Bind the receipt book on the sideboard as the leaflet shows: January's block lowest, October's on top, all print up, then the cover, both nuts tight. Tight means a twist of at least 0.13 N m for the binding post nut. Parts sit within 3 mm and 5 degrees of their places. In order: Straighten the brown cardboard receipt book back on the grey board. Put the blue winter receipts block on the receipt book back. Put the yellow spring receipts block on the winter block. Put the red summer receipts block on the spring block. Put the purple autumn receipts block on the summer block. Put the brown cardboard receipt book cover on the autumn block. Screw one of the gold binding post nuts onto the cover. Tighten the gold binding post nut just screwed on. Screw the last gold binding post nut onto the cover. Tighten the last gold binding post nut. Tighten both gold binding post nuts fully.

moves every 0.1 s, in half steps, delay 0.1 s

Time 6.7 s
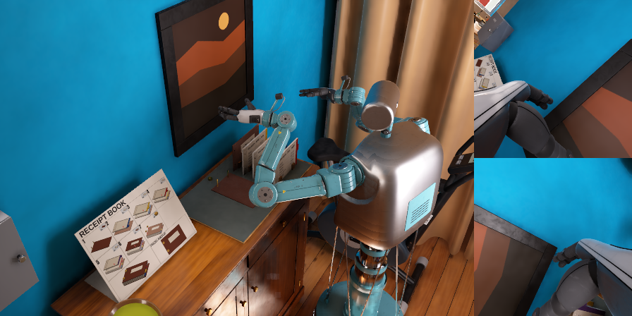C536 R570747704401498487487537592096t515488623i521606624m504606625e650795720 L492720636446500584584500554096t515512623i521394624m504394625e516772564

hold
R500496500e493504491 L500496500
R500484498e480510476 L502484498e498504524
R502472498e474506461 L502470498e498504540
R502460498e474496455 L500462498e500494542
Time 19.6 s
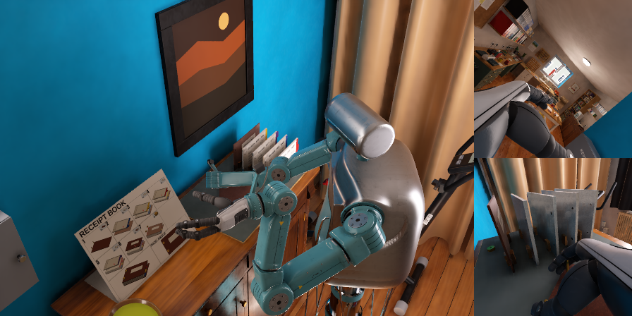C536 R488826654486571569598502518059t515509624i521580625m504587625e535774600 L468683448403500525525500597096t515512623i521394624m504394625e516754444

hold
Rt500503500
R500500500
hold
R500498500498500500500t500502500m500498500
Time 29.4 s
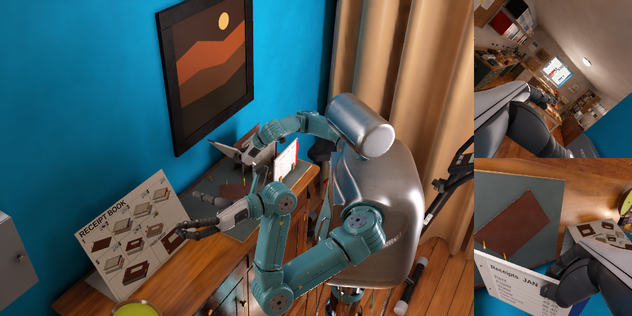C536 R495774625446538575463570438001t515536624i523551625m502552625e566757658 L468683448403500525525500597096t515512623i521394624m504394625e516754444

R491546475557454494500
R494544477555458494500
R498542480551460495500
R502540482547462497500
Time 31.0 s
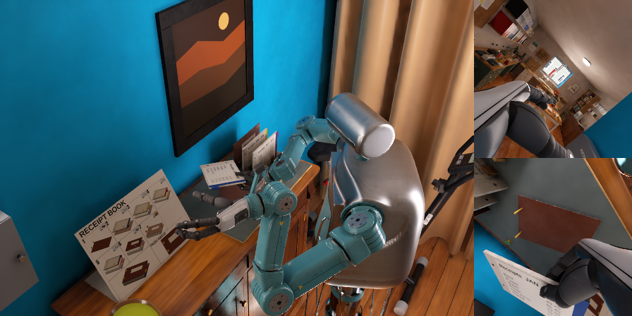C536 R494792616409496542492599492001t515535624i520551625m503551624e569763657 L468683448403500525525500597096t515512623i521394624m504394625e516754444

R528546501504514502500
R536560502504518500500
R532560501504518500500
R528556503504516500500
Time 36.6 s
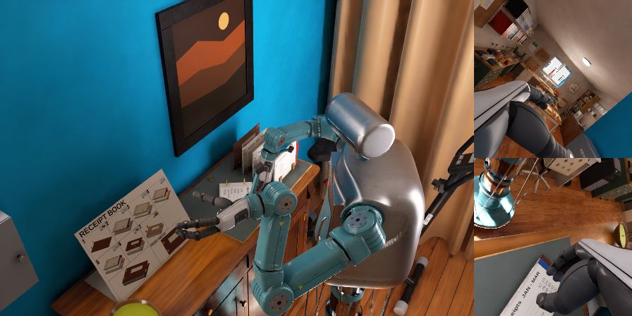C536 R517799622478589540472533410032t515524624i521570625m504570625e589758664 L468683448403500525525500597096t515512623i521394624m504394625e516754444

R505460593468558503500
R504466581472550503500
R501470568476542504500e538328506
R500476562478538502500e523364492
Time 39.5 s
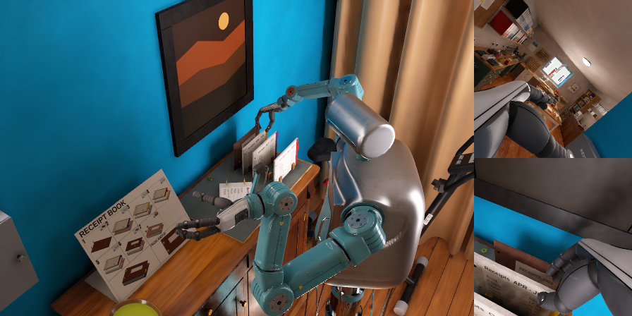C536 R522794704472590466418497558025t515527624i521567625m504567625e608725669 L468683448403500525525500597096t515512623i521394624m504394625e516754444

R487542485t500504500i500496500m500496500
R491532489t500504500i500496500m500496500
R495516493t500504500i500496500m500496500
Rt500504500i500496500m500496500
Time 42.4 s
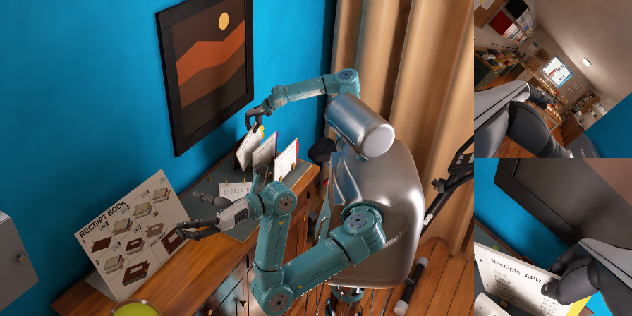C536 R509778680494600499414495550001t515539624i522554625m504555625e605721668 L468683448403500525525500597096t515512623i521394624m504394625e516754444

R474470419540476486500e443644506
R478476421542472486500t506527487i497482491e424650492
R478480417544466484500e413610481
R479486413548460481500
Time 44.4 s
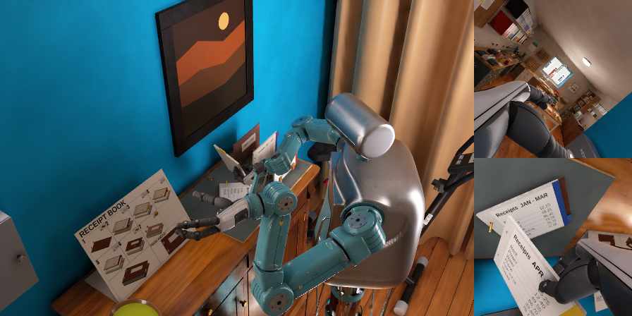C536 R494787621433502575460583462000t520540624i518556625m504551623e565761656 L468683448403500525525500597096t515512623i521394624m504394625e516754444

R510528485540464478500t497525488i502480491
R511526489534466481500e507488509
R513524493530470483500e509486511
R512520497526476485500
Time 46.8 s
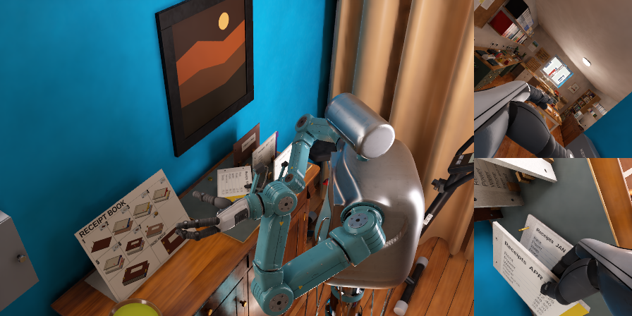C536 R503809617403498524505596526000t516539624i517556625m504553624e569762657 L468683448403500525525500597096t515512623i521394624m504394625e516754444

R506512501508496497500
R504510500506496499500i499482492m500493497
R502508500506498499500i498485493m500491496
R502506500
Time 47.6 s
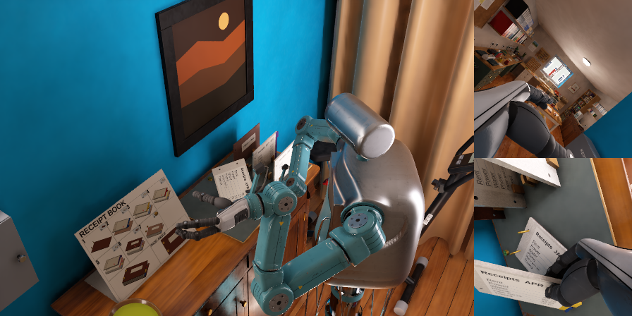C536 R505813617402500521507594533000t508539623i522551624m504557626e569763657 L468683448403500525525500597096t515512623i521394624m504394625e516754444

Rt507526488
R500500498490502503500
R500502498471506509500t508527488
R500502500460510514500
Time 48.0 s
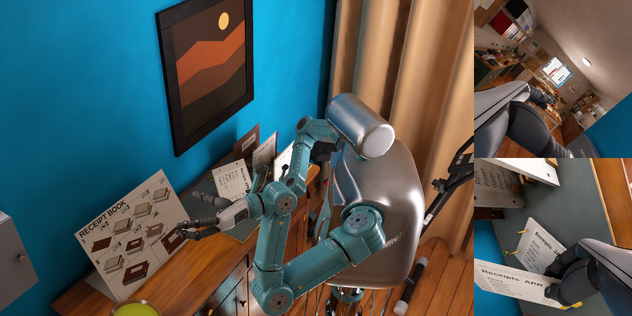C536 R504813617402500522506596528000t509539623i524551624m504557626e571763657 L468683448403500525525500597096t515512623i521394624m504394625e516754444

R500500500458512514500
R500500500461510512500t509527488
R500502500463508512500
R502502500465508512500
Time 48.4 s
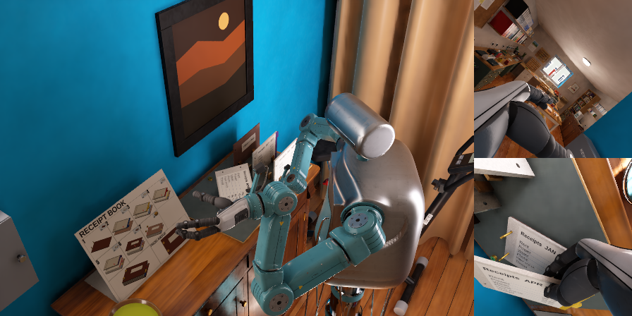C536 R505813617405498530498600498001t510538624i524551624m504557626e576762660 L468683448403500525525500597096t515512623i521394624m504394625e516754444

R502502500469508511500t510527488
R500500500473506509500
R500500500477504508500e507488507
R500500500479504508500t510528487i495486493m501488494
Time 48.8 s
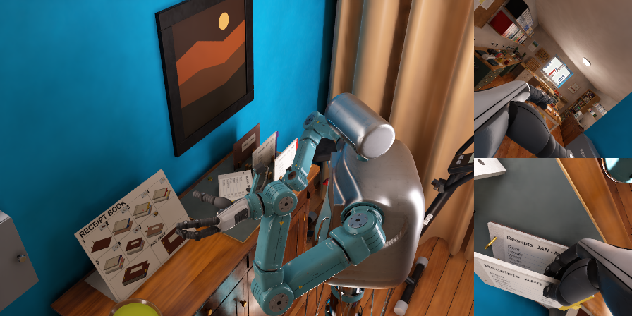C536 R505814617407499536490596476001t511538624i524552624m504557625e579760662 L468683448403500525525500597096t515512623i521394624m504394625e516754444

R500500500483504506500
R500502500485504505500
R500502500488504503500t511528487i503485494
R500500500492502503500
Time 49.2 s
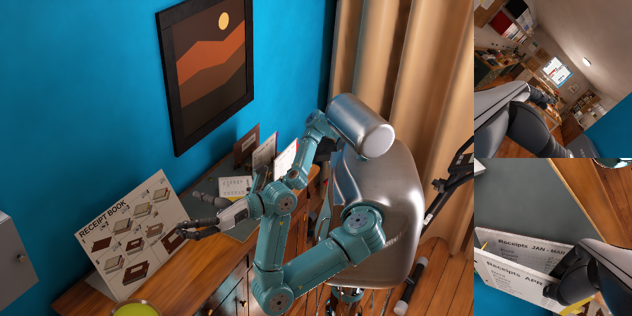C536 R505814618408500539485592464001t511538624i517553624m505556625e580760662 L468683448403500525525500597096t515512623i521394624m504394625e516754444

hold
R500500500498500502500
hold
Rt509528487i496485493
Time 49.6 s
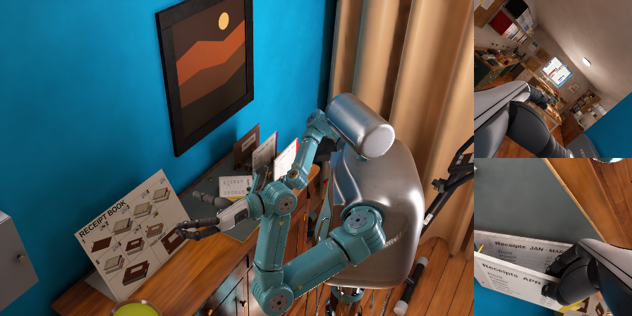C536 R505814617408500539484591462001t514538624i523552625m505556625e581760662 L468683448403500525525500597096t515512623i521394624m504394625e516754444

hold
hold
R498508496506502499500t511529486i502485493
R497516494513504495500
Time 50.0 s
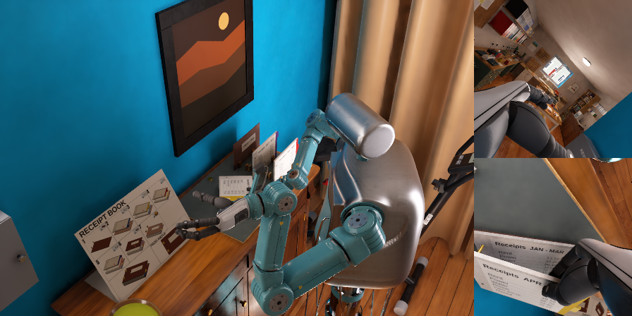C536 R505814618408500539484591462002t513538624i517553625m505556625e580760662 L468683448403500525525500597096t515512623i521394624m504394625e516754444

R497516494
R498510498502502498500
R502508502496500498500
R502510502492500495500
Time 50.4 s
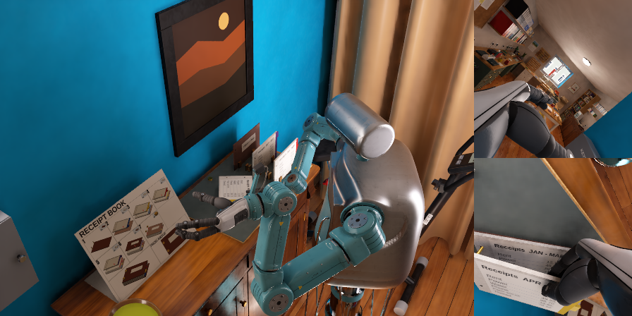C536 R504817617409500541485593467002t513538624i519553625m505557625e578763660 L468683448403500525525500597096t515512623i521394624m504394625e516754444

R500510502493500493500
R498508502493498493500t511528487m499487494
hold
R500500498496500500500
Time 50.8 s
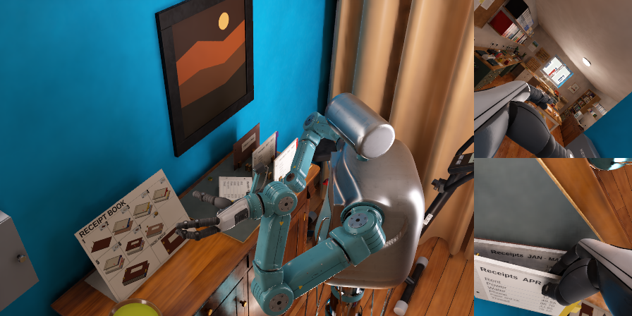C536 R504819617409506540490592463001t515539624i519554625m504556625e579761661 L468683448403500525525500597096t515512623i521394624m504394625e516754444

hold
R500500498m502489494
R500500498500500500500t508521492i500488495m501491496
R500500498498498496500t503507498i500496499m500497499
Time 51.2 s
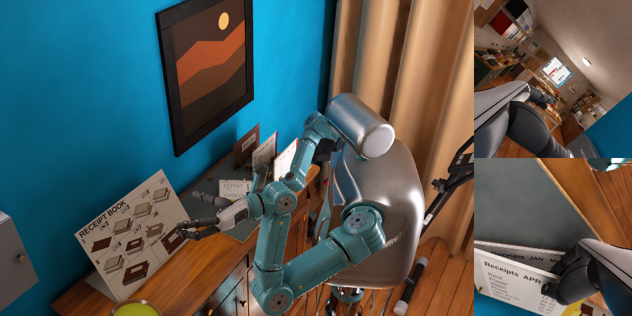C536 R504820617409507540490592462002t515539624i519554625m504556626e579761661 L468683448403500525525500597096t515512623i521394624m504394625e516754444

R500500498495494489500t500499500i500501500m499500500
R498500496492490481500t500499500i500501500m499501500
R497500494489490475500t500498499i500502499m500502499
R495502487487488473500t500498499i500502499m500502499
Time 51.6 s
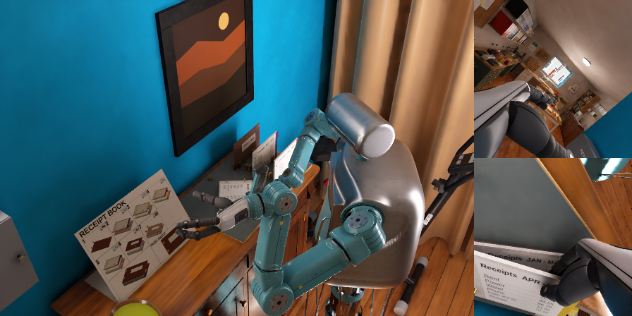C536 R504820616408520534504590457007t515536624i519556625m503559626e578757663 L468683448403500525525500597096t515512623i521394624m504394625e516754444

R496504483487488474500t500495500i500506500m500505499
R498502480488490479500t500490501i501511501m501510499
R499500474492492483500t500489501i501512501m501511499
R506500462495494487500m501510498
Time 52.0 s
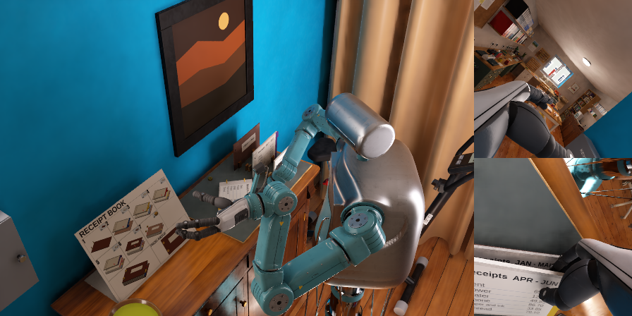C536 R504821611411537525521584451025t515528624i520566625m503569625e576754663 L468683448403500525525500597096t515512623i521394624m504394625e516754444

R513500449497496492500i501504500m501506499
R524500426496498496500m501502499
R529500413496498496500m501499500
R524494418495496489500m500496501
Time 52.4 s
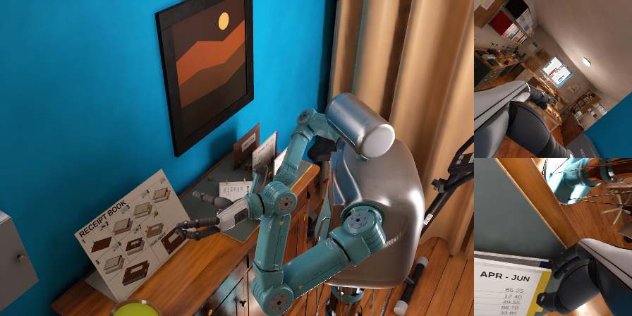C536 R508822597412542522527582449034t514524625i521570625m505575624e569759658 L468683448403500525525500597096t515512623i521394624m504394625e516754444

R518488438492494483500t501500500m500496501
R512484461486498478500m499496501
R510480481480506476500
R510476497472514475500
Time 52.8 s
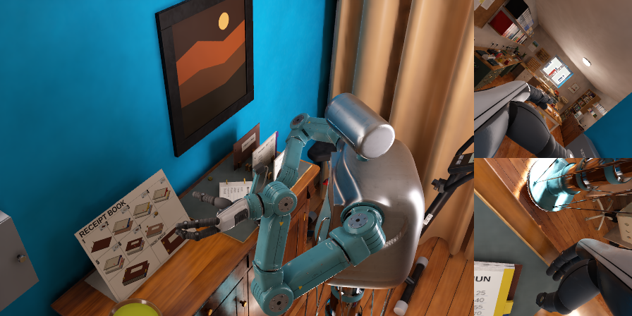C536 R511819587419556517538572442032t515523625i521570625m504570625e563759656 L468683448403500525525500597096t515512623i521394624m504394625e516754444

R511472511468520475500
R511470525466528474500
R514466538462534474500
R519464548460540474500
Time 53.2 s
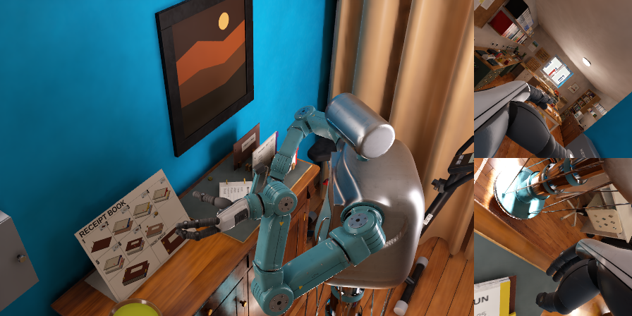C536 R515813592434574515536548420031t515523625i521570625m504570625e571751662 L468683448403500525525500597096t515512623i521394624m504394625e516754444

R523462555460544476500
R526460561458548478500
R529458567458552478500
R533456574458558480500
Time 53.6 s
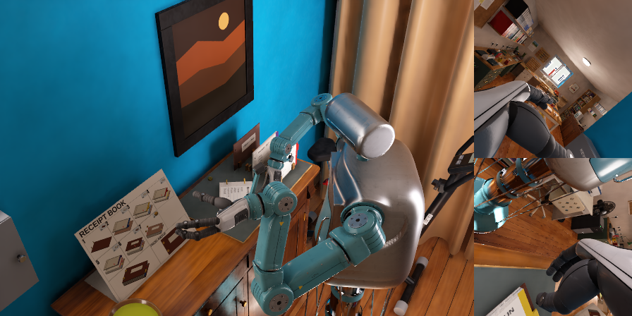C536 R521805604453588510509516402031t515523625i521570625m504570625e590741669 L468683448403500525525500597096t515512623i521394624m504394625e516754444

R536456576460560480500
R540456580460562482500
R542458583460564482500e608448483
R544460585462566482500
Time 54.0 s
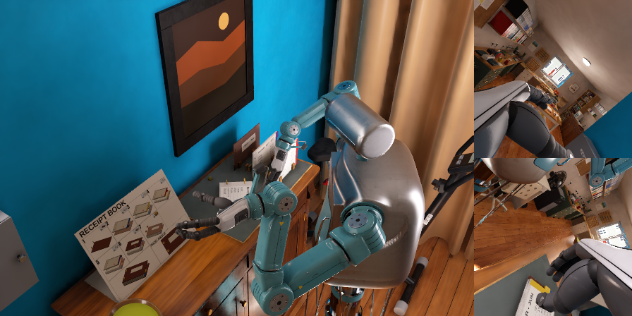C536 R530796621468595501464488407031t515523625i521570625m504570625e614728668 L468683448403500525525500597096t515512623i521394624m504394625e516754444

R544462585461568484500
R543464587463568484500
R543468589463568484500
R543472589465568484500
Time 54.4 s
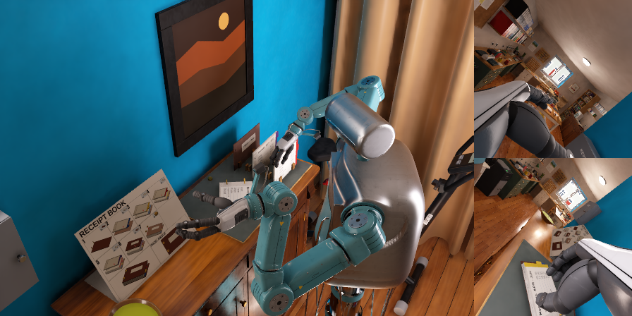C536 R539788639476596488423474442031t515523625i521570625m504570625e634721660 L468683448403500525525500597096t515512623i521394624m504394625e516754444

R541476591467568485500
R539482590469566485500e550494465
R537488586471564485500e543502468
R536494584473560487500
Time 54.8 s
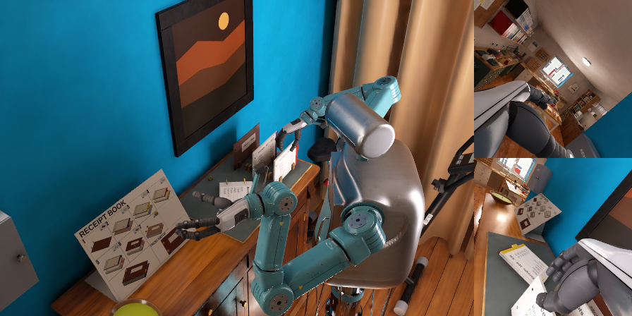C536 R548784657478595477403475492031t515523625i521570625m504570625e645720652 L468683448403500525525500597096t515512623i521394624m504394625e516754443

R534498580473558487500e516488484
R530502575475554487500e509484489
R525506569479550488500e503484494
R522508559483544488500e498486498
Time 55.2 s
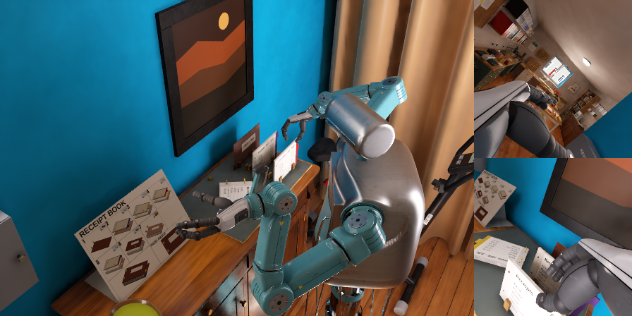C536 R555784673475592469407486534031t515523625i521570625m504570625e647717649 L468683448403500525525500597096t515512623i521394624m504394625e516754443

R519510550485538490500e492482501
R514512540489530493500e487480505
R507516529491524493500e487486507
R501518512e489494507
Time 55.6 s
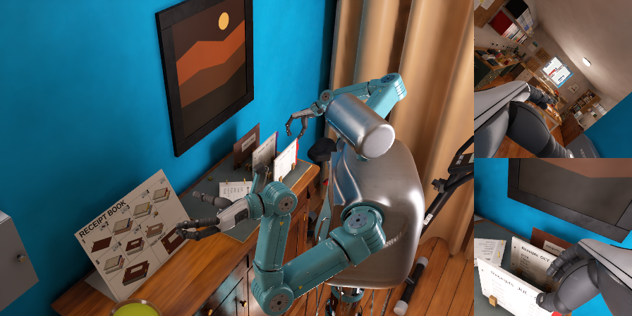C536 R557786682473590466417496556031t515523625i521570625m504570625e645714650 L468683448403500525525500597096t515512623i521394624m504394625e516754444

R496518500
hold
hold
R500500498
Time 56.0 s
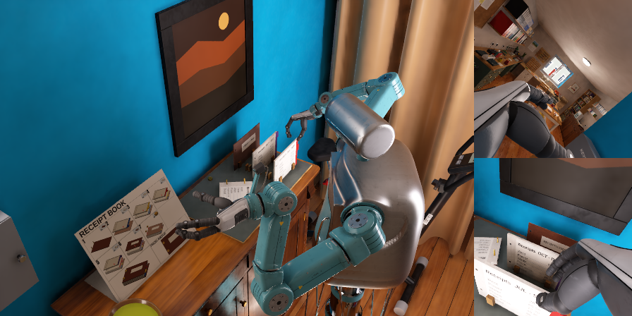C536 R557789682473590466418497557031t515523625i521570625m504570625e644714651 L468683448403500525525500597096t515512623i521394624m504394625e516754444

hold
R500504498t500503500i500497500m500497500
R495518493t500505500i500495500m500495500
R487536487t500505500i500495500m500495500
R486546482t500505500i500495500m500494500
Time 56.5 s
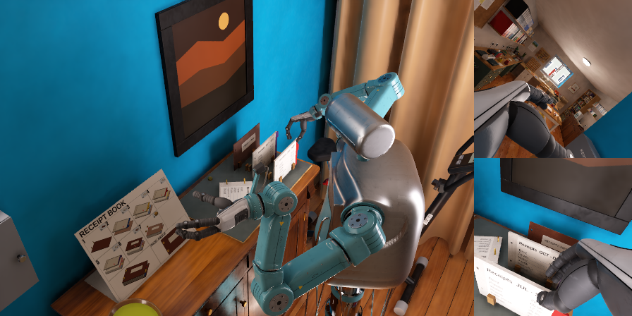C536 R556792680473590466418497557023t515527625i521566626m504566626e643715652 L468683448403500525525500597096t515512623i521394624m504394625e516754444

R486548480t500505500i500495500m500494500
R488542483t500505500i500495500m500494500
R489532487t500505500i500494500m500494500
R495516493t500505500i500494500m500494500
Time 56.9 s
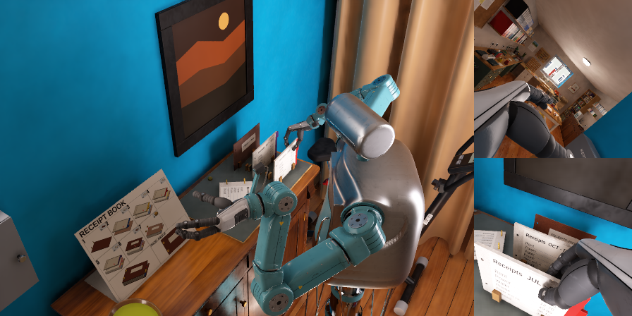C536 R553801677473590466418497557011t516533625i521560626m504559626e640719655 L468683448403500525525500597096t515512623i521394624m504394625e516754444

Rt500505500i500494500m500494500
R500500500500502500500t500505500i500494500m500494500
Rt500501499m500498499
Rt501511496i500493497m501496497
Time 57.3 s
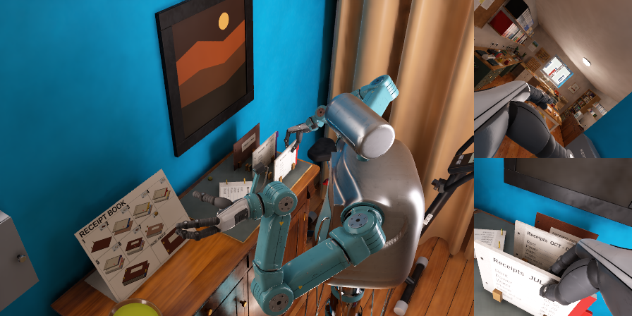C536 R553802677473590466418497558004t516535625i521555626m504555627e640719656 L468683448403500525525500597096t515512623i521394624m504394625e516754444

Rt502522491i499487494m501493495
Rt503530487i499483491m501490495
Rt503528487e513518495
Re517530494
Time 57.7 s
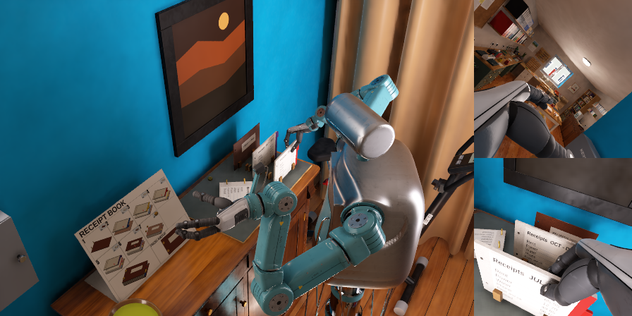C536 R553802677473590466418497558001t516537624i523553625m504554625e640720655 L468683448403500525525500597096t515512623i521394624m504394625e516754444

Rm500490495e519532492
Re517532492
Re521536488
R500496500
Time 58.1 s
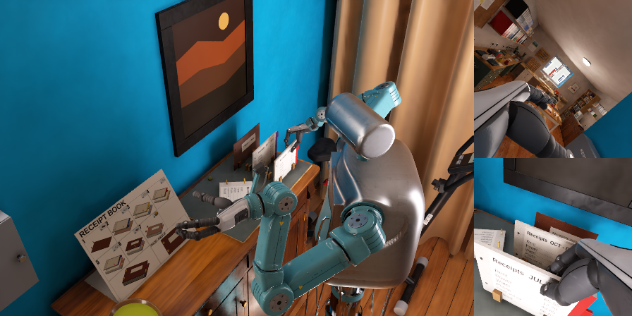C536 R553802677473590466418497558001t516538624i524553625m503554625e644727653 L468683448403500525525500597096t515512623i521394624m504394625e516754443

R498486496502500498500e507500495
R495474491507500495500e496468500
R488458481513500491500e484434502
R479444468517498490500e480422500
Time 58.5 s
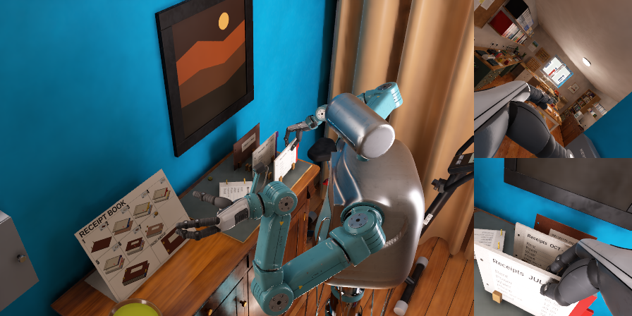C536 R552797675476593471418497558001t516538624i524553625m503554625e644721653 L468683448403500525525500597096t515512623i521394624m504394625e516754444

R470436455520498486500e482438498
R463434448522498484500e486466501
R455434451520490484500
R447434452518480484500
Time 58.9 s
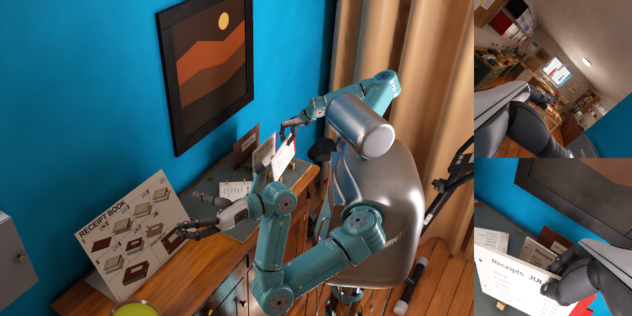C536 R545784666487598485416497554001t516538624i524553625m503554625e640712654 L468683448403500525525500597096t515512623i521394624m504394625e516754444

R441436450516470484500t503527488i496483492
R441440448516462486500
R441446444517456488500
R442450440519452488500
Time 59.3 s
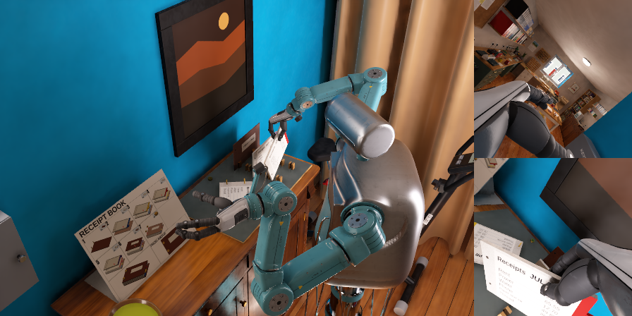C536 R533771655501600497405502530000t516538624i519554625m503552625e628713661 L468683448403500525525500597096t515512623i521394624m504394625e516754444

R444458436523448490500
R446468436527446493500
R448478438531444495500
R450486441534442497500
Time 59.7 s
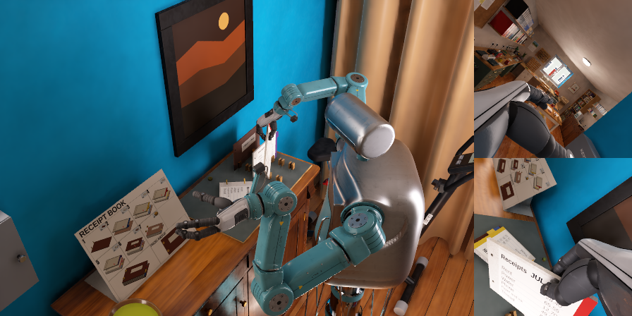C536 R522764642505598518401506492000t516538624i518554625m503552625e608725669 L468683448403500525525500597096t515512623i521394624m504394625e516754444

R449496445536440498500
R451506451540440498500e394568495
R452518457544440499500e407552486
R456524459549440497500
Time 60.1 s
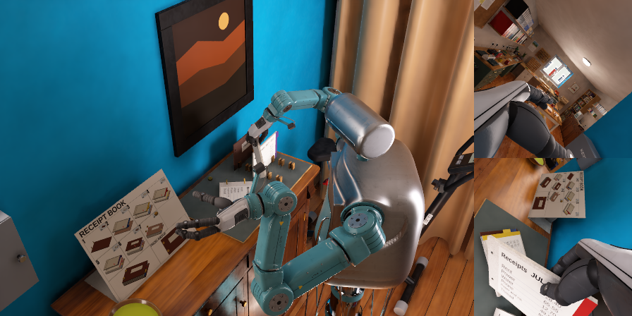C536 R511765633492589545413516453000t516538624i518554625m503552625e586739668 L468683448403500525525500597096t515512623i521394624m504394625e516754444

R459530464551440495500t502527488i501481491
R461534468553442495500
R465540470555444496500
R471542473555446494500
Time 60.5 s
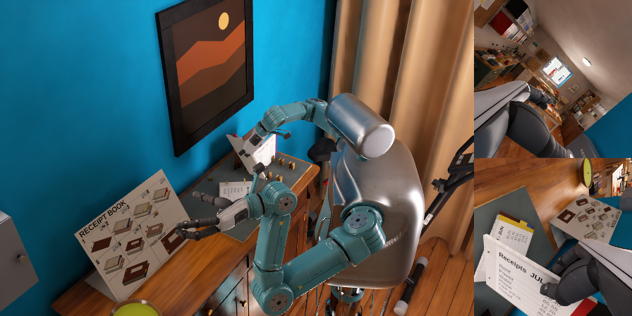C536 R502772627471567568439542433001t516538624i521554625m503553625e572747663 L468683448403500525525500597096t515512623i521394624m504394625e516754444

R474544475557446494500
R478544478557448494500
R484546480557450494500
R488546483557454496500
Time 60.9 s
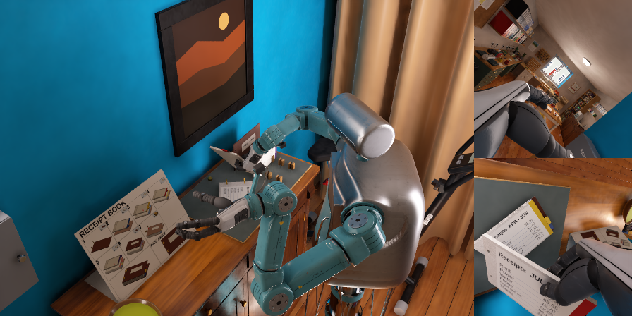C536 R496780623445539574467572439001t516537624i521554625m503553625e565753659 L468683448403500525525500597096t515512623i521394624m504394625e516754444

R493546487555456496500
R497542488553458497500
R503540490549460497500t501527488
R507538493544462499500
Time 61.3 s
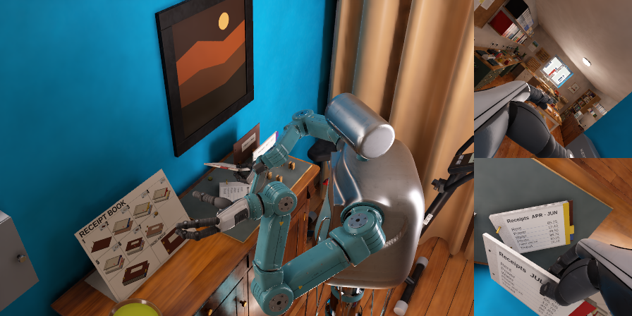C536 R494788620424513564485592464001t516537624i521554625m503553625e565757658 L468683448403500525525500597096t515512623i521394624m504394625e516754444

R509534495538466500500
R511530495534470499500
R512524497528476501500
R510520497520482502500
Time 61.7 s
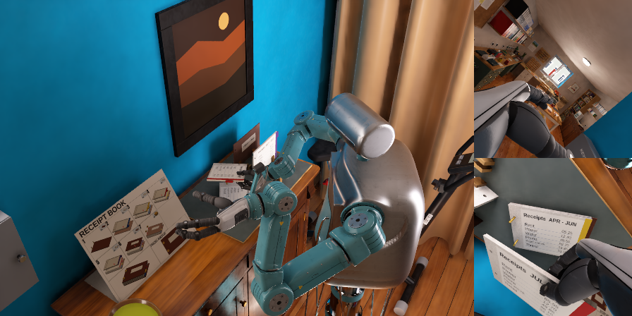C536 R495794618412499547491599485001t516537624i521553625m503552625e568758658 L468683448403500525525500597096t515512623i521394624m504394625e516754444

R506516499510490501500
R502512500
hold
R500502500
